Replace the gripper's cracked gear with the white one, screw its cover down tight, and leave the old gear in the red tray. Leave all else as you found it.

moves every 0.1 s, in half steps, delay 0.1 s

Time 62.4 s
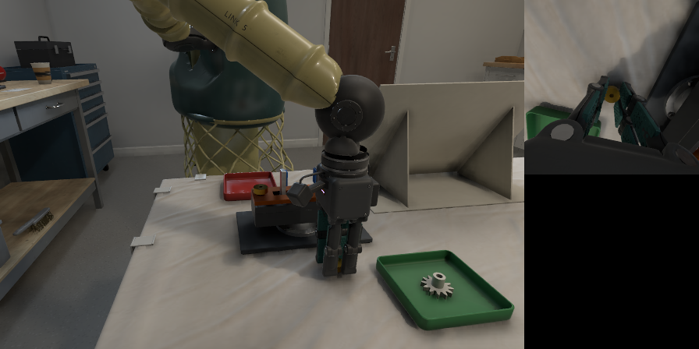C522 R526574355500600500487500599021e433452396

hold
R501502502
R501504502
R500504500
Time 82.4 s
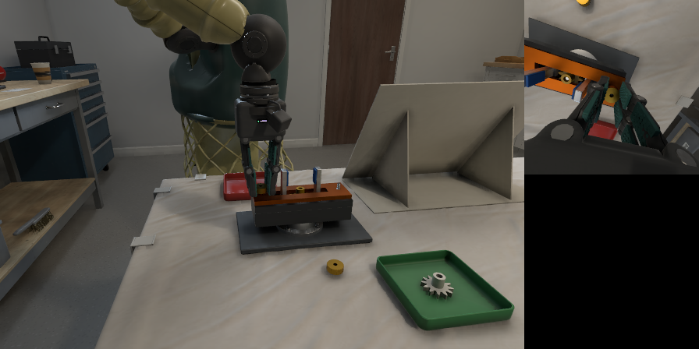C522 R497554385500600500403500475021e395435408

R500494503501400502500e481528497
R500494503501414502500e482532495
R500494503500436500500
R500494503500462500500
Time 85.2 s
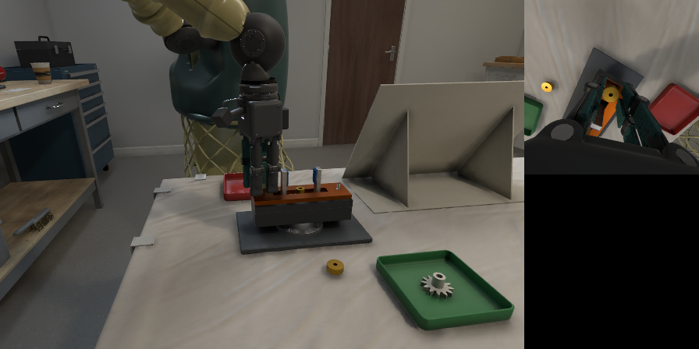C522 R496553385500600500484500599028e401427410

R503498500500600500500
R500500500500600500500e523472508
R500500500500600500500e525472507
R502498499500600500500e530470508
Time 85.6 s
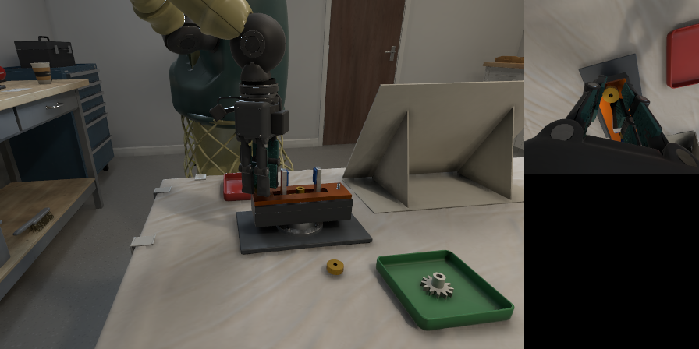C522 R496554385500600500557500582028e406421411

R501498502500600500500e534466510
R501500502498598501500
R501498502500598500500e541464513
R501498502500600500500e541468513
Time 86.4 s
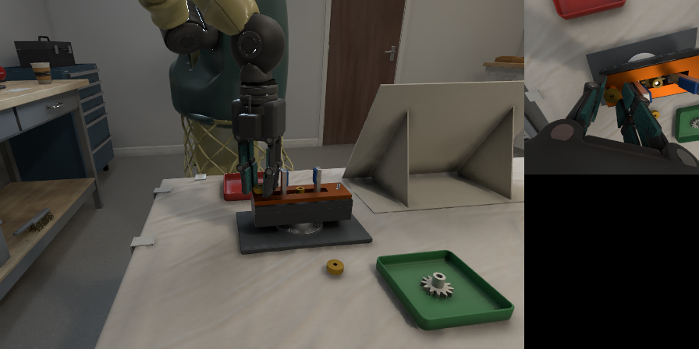C522 R497554385500600500584500446028e427404418

R500498500500600500500
R500500500500600500500e566468525
R501500502500598500500
R500500500500598500500e567474526
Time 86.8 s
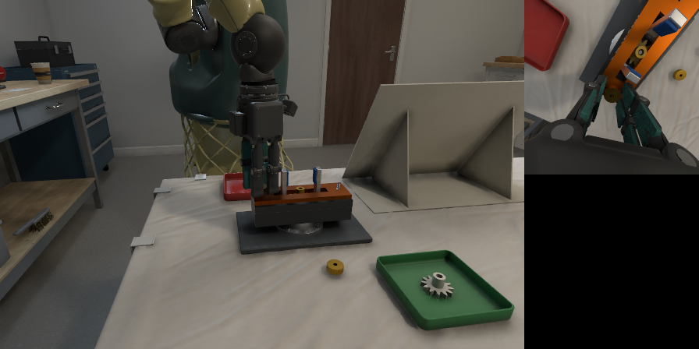C522 R497554385500600500531500405028e437398422

R500500500500598500500
R501500502500592500500
R501500502501574502500e570484527
R500500500500550500500e560488524
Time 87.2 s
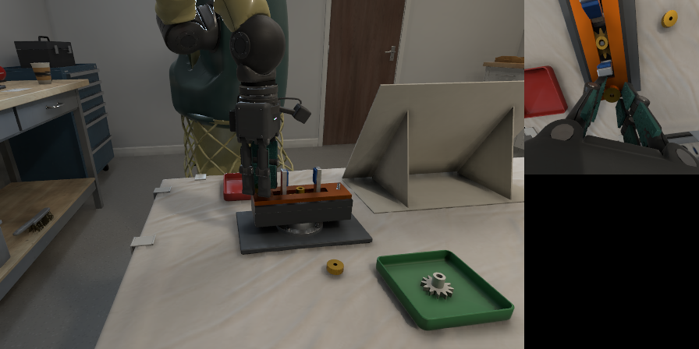C522 R497554385500600500459500409028e453393428

R500500500500524500500
hold
R498500501500500500500
hold
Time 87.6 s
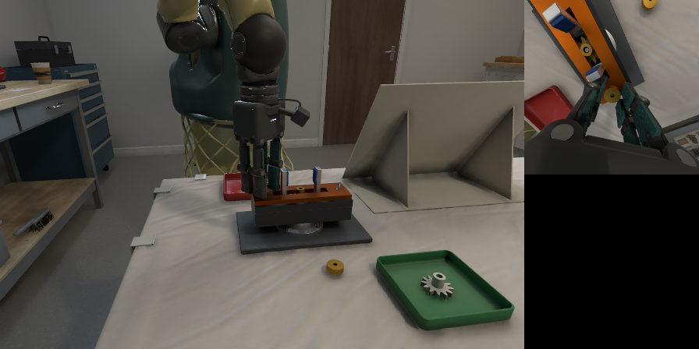C522 R497554385500600500438500421028e461391431

R500498500500500500485
hold
hold
R501500502
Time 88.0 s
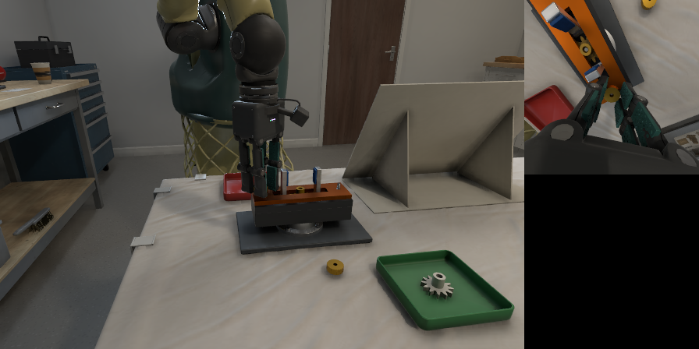C522 R496554385500600500438500421023e461391431

R501500502500492500500
R501500502500474500500e507500503
R501500502500452500500e512498504
R501500502500430500500
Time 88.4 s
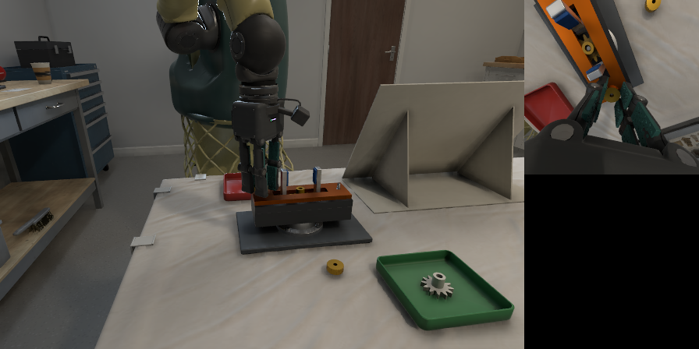C522 R496554385500600500450500413023e462391432

R501500502500414500500
R501500502500406500500
R501500502500402500500e433518474
R501500502500400500500
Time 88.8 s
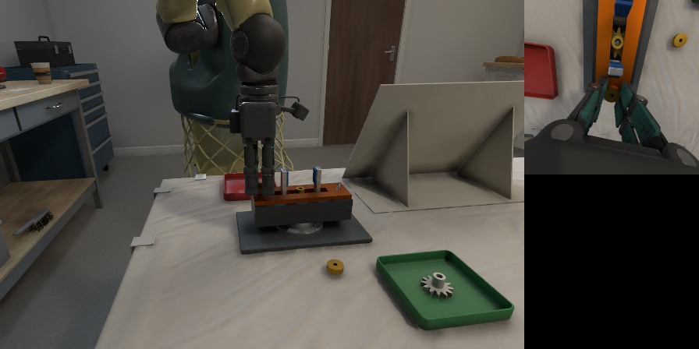C522 R496554385499600500513500401023e451393428

R500500503502400499500
R502500503502400499500e417530468
R502498503502398499500
R500498503503398498500
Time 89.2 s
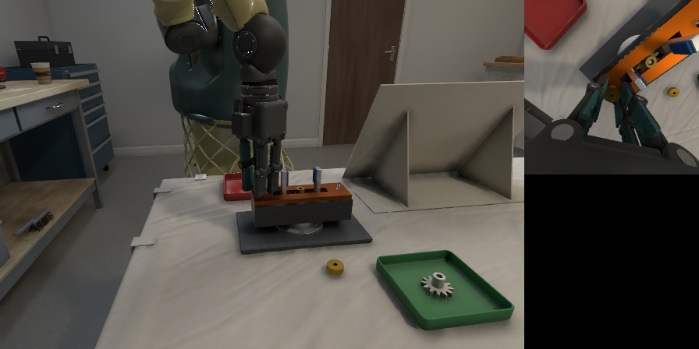C522 R497554385499600499578500438023e436399422

R501498504502400499500e419542471
R501498504502400499500
R501498504503398500500e431544475
R501498504503400500500
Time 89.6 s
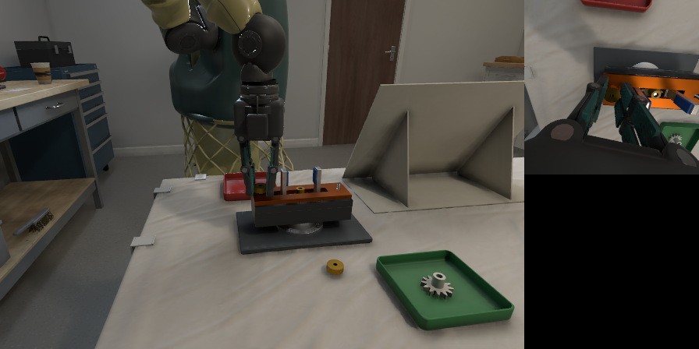C522 R497554385500600499599500511023e421408416

R501496504502400499500e443544481
R500496503500400500500
R500496503500400500500e452542484
R500496503500400500500
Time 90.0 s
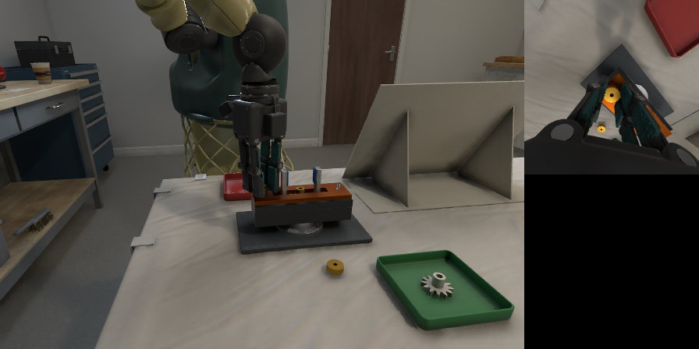C522 R497554385500600500564500577023e411416412

R500496503500400500500e460538489
R500496503500400500500
R498496501500400500500e468534493
R498496501501398502500
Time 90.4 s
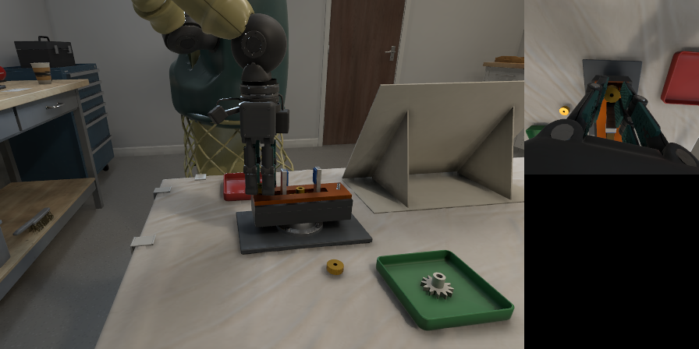C522 R497554385500600500493500600023e404424410

R498496501500400500500e474530494
R498494501500400500500
R498494501500400500500e477526494
R498494501500400500500
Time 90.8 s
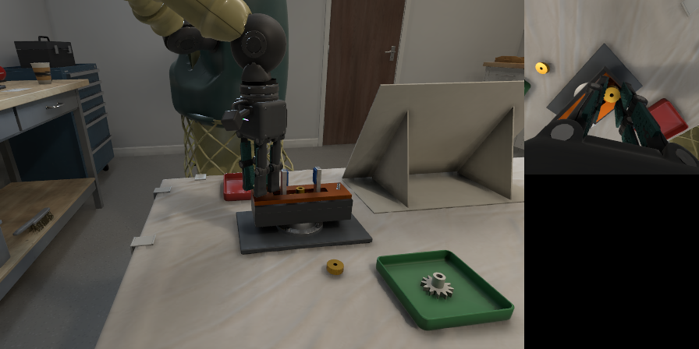C522 R497554385500600500432500574023e400428409

R498496501500400500500e482524495
R500496500500400500500
R500494500500400500500e484520499
R500494500500400500500
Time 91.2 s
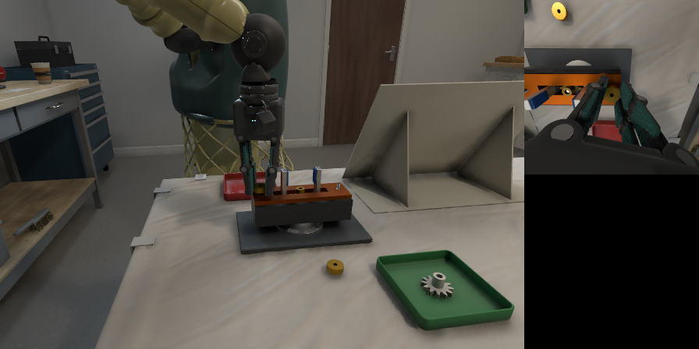C522 R497554385500600500400500496023e396434408

R500494500500400500500e483522497
R500494500500400500500
R500494500500404500500e481526497
R500494500499422498500
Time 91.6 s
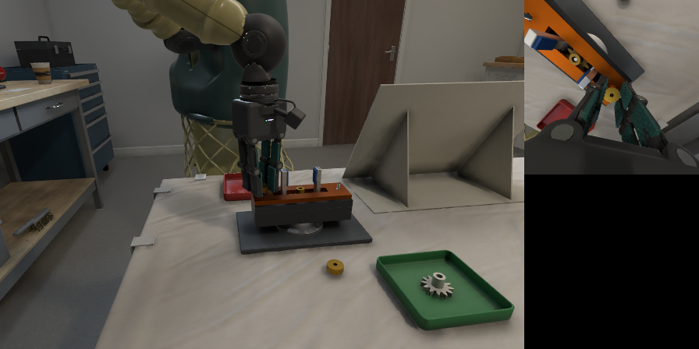C522 R497554385500600501424500435023e394438407

R500494500499444498500e486516500
R501494502500470500500
hold
hold
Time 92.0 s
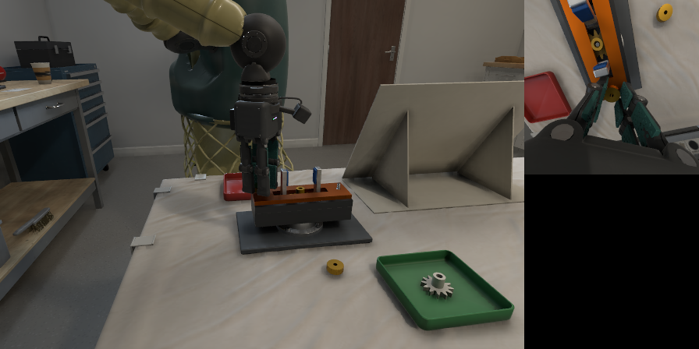C522 R496554385500600500459500409023e391442407

R501494502500500500514
R501494502500500500505
hold
R498500501
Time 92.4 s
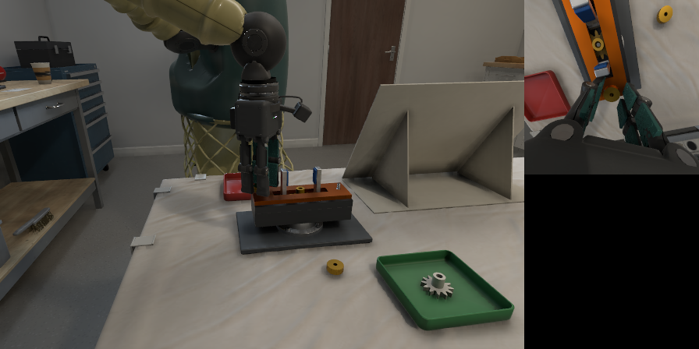C522 R497553385500600500460500409036e391442407

R498502501500504500500
R501500502500520500500
R501498502500544500500
R501500502500570500500e506492501
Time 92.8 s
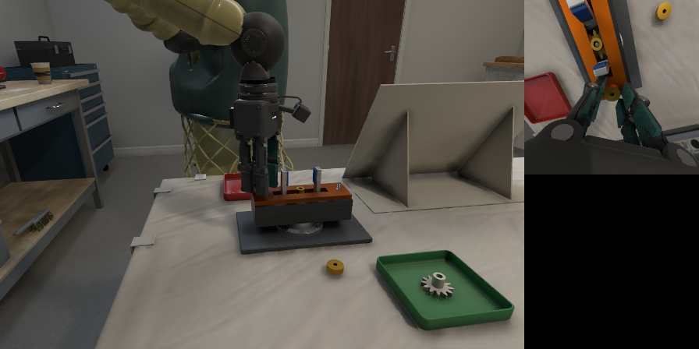C522 R496553385500600500449500414028e392440407

R501500502500590500500
R500502500500598500500e508488501
R503500500500600500500
R501498502500600500500e511486502
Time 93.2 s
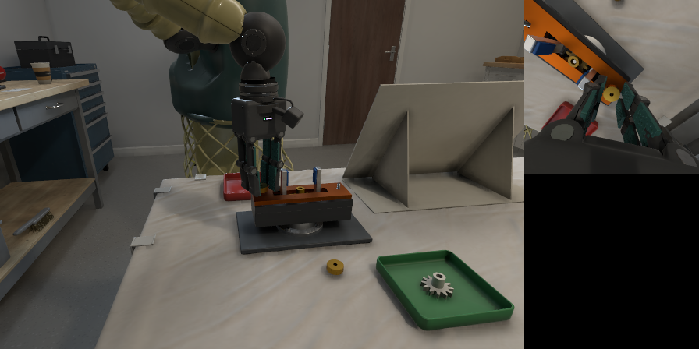C522 R496553385500600500410500456028e393439407

R500498500498600501500
R500500500500600500500e511484502
R501500502500600500500e511486502
R501498502500600500500
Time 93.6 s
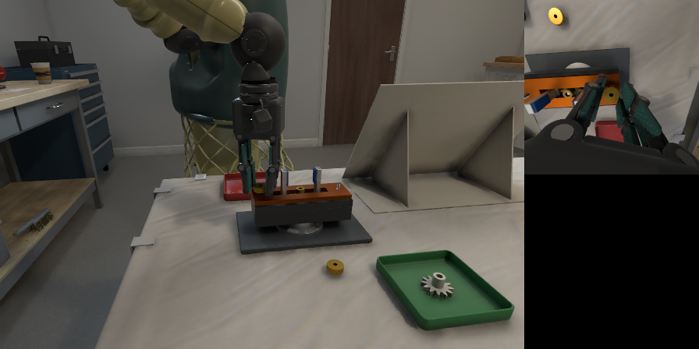C522 R496553385500600500405500531028e395435408

R501498502500598500500e515480504
R500500500500600500500
R500500500500600500500e515478504
R501498502500600500500
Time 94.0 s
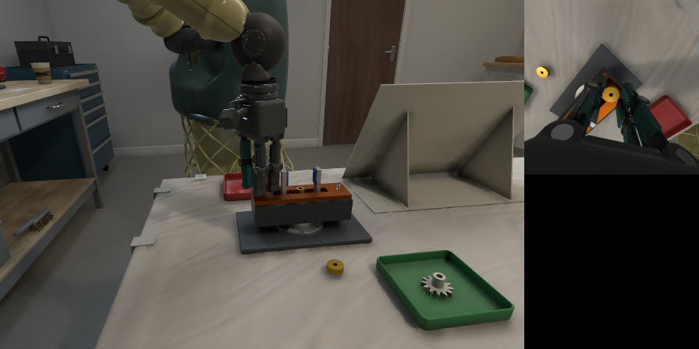C522 R496553385500600500454500589028e398430409

R500500503501600502500e518476505
R501498502500600500500
R500498500500600500500e520472508
R502498499500600500500
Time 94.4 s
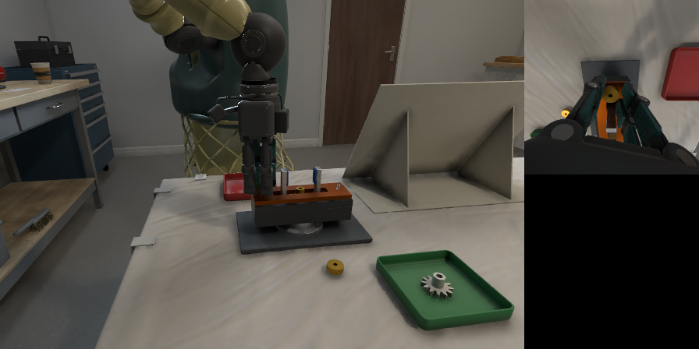C522 R496553385500600500537500593028e404423411

R500500500500600500500e527472508
R500500500500600500500
R500500500500598500500e534468510
R500498500500598500500
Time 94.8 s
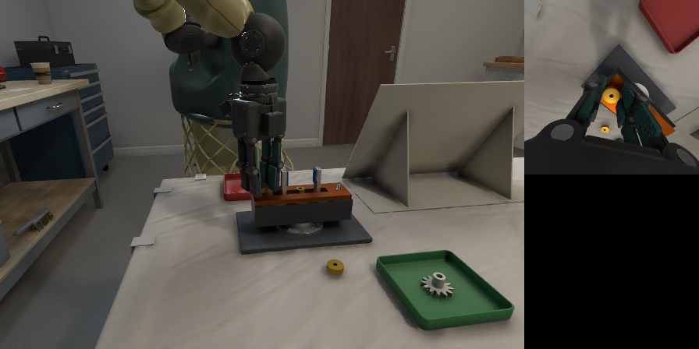C522 R496553385500600500587500549028e409418412

R501498502500600500500e542464515
R501498502500600500500
R501500502500600500500e550462516
R501500502500600500500
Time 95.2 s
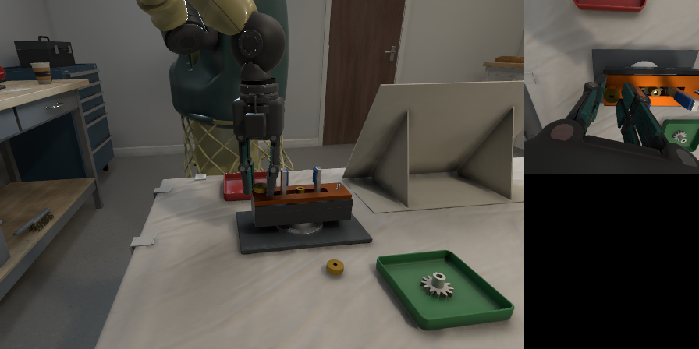C522 R496553385500600500594500466028e421407416

R500500500500600500500e561462521
R500498500500600500500
R501500502500598500500e565466523
R501500502500598500500
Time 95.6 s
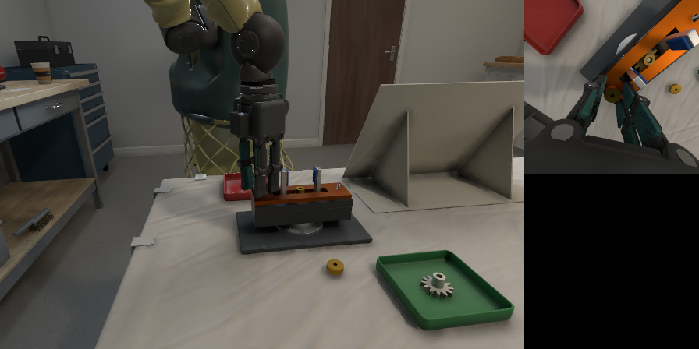C522 R496554385500600500544500410028e435399421

R501500502500600500500e567472526
R501498502500600500500
R500498500500596500500
R500500500500578500500e573482527
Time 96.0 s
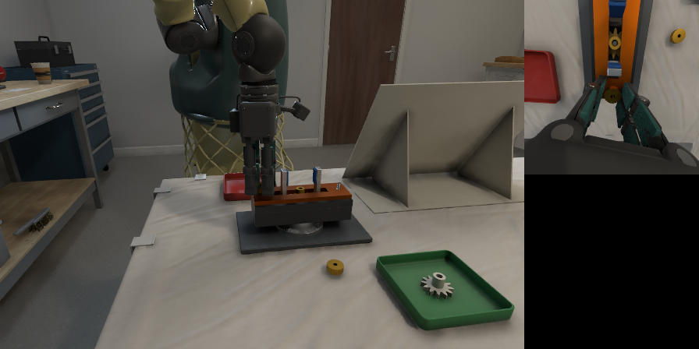C522 R497554385500600500478500402028e446395426

R501502502500554500500e566486525
R501500502500528500500
hold
hold
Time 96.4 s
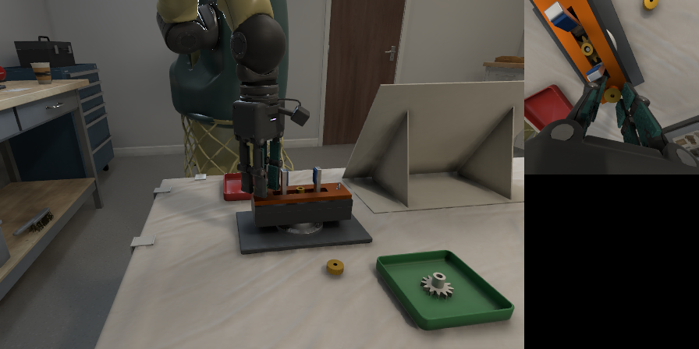C522 R497554385500600500438500421028e459391431

hold
R501500502500500500485
hold
R500500500
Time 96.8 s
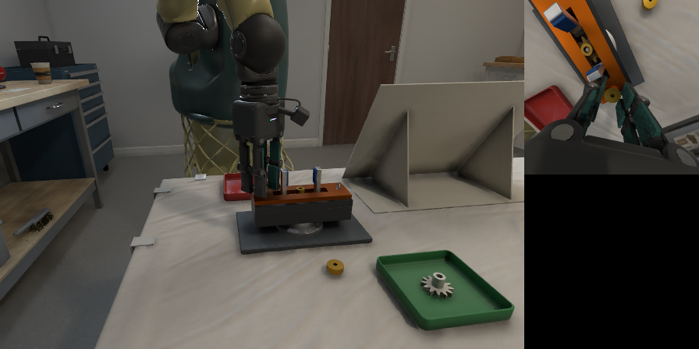C522 R497554385500600500438500421023e459391431

hold
R501498502501496502500
R501498502501478502500e507500503
R501498502500456500500e509498506
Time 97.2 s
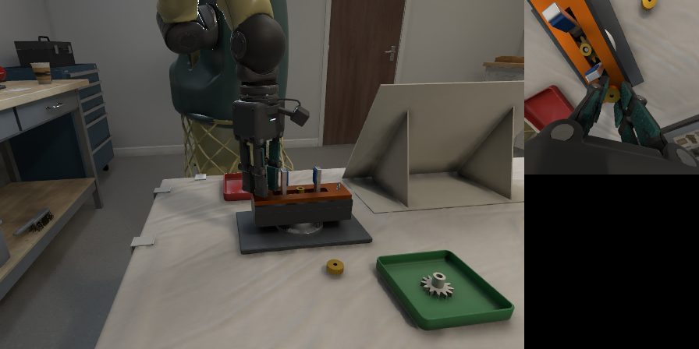C522 R497554385500600500439500421021e459391431

R501498502500434500490e490500497
R501498502500416500500
R501498502502406499500
R501496502502402499500
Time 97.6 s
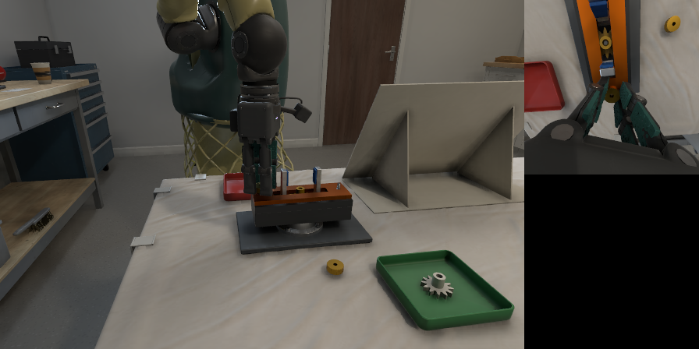C522 R497554385499600500482499402021e457392430

R502496503502400499500e424520472
R502496503502398499500e418526470
R501498504502398499500e417530468
R500498503502400499500
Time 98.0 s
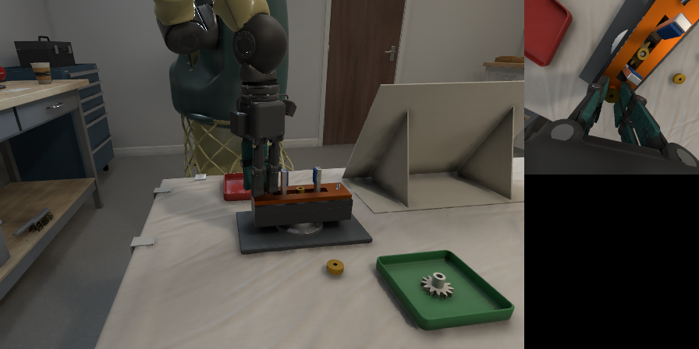C522 R497554385499600500555500416021e443396424

R500498503502400499500e419538471
R501498504502398499500
R501498504502398499500e426544474
R501498504502400499500
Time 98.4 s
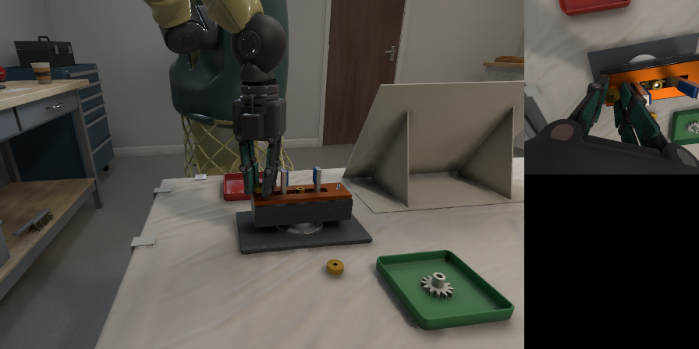C522 R497554385500600499598500478021e428403419

R500496503502400499500e436546479
R500496503500400500500e440546481
R500496503500398500500
R500496503503398500500e454542486
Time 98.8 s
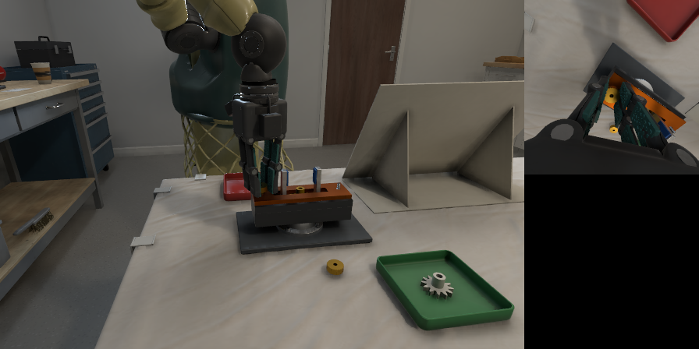C522 R497554385500600499580500560021e413414413

R500496503501400502500
R500496503500400500500e460538489
R500496503502400499500
R500494503502400499500e465532492
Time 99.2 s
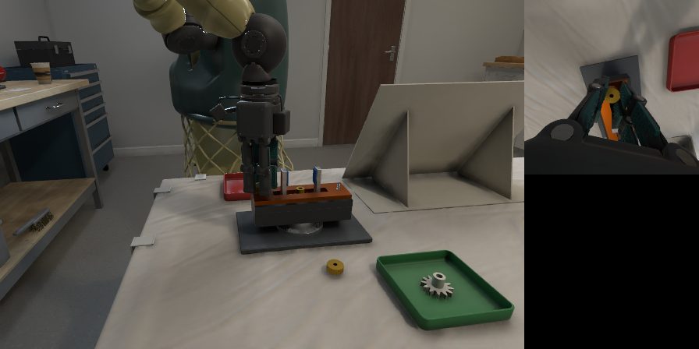C522 R497554385500600500517500599021e405422411

R500494503500400500500
R500494503500400500500e474530494
R500494503500398500500
R500494503500398500500e478526496
